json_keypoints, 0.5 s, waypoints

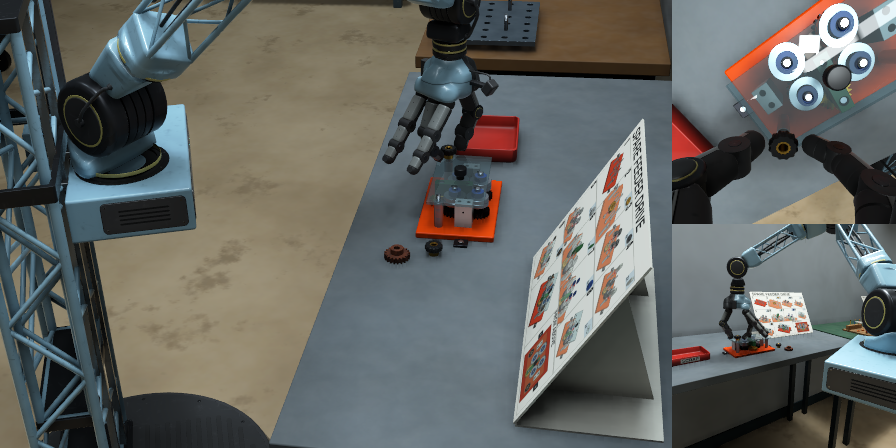R 643 34 94, 0 0 -100, -84 -54 0, 36, tips 0 -31 175, 30 122 159, 0 28 178, -30 123 159. Camera 207 -1664 949, 11 86 -50, 99 -15 -5
{"arm": {"points": [643.2, 34.7, 214.2, 666.7, 49.3, 94.1, 620.0, 19.0, 94.2], "thumb": [0.0, -30.9, 175.4], "index": [30.3, 122.5, 159.0], "middle": [0.0, 28.1, 177.7], "ring": [-30.3, 122.9, 158.6]}}

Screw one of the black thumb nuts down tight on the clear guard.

{"arm": {"points": [643.3, 34.3, 214.1, 663.3, 46.4, 94.1, 623.6, 21.4, 94.1], "thumb": [0.0, -26.9, 175.4], "index": [30.3, 125.1, 156.5], "middle": [0.0, 24.1, 177.7], "ring": [-30.3, 125.4, 156.2]}}
